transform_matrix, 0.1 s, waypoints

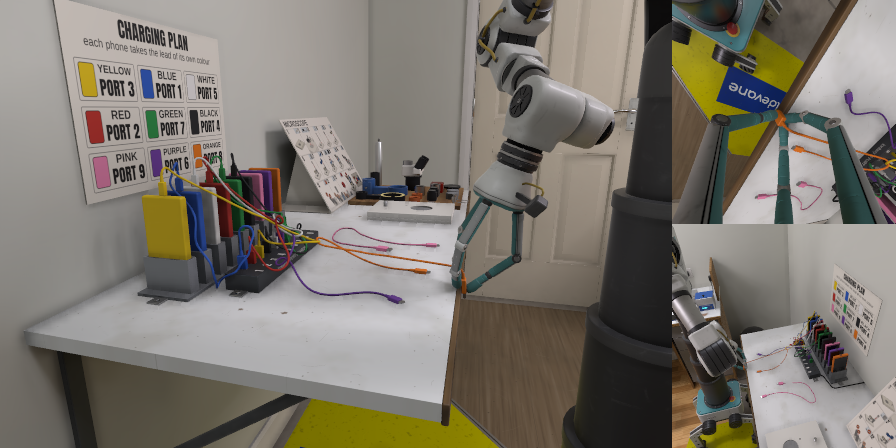R 229 -141 11, 34 -1 -94, 94 0 34, 5, tips 0 -17 199, 5 2 199, -4 2 199. Base. Camera 214 562 286, 30 -92 -25, -95 -30 -2
matrix: 0.004 0.940 0.340 0.229 1.000 -0.002 -0.008 -0.141 -0.007 0.340 -0.940 0.011; gripper: 0.005; thumb: 0.000 -0.017 0.199; index: 0.005 0.002 0.199; middle: -0.004 0.002 0.199
base: 0.000 0.000 0.000

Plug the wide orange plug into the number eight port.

matrix: 0.005 0.938 0.348 0.229 1.000 -0.003 -0.007 -0.141 -0.005 0.348 -0.938 0.011; gripper: 0.000; thumb: 0.000 -0.008 0.197; index: -0.003 -0.002 0.196; middle: 0.003 -0.001 0.195
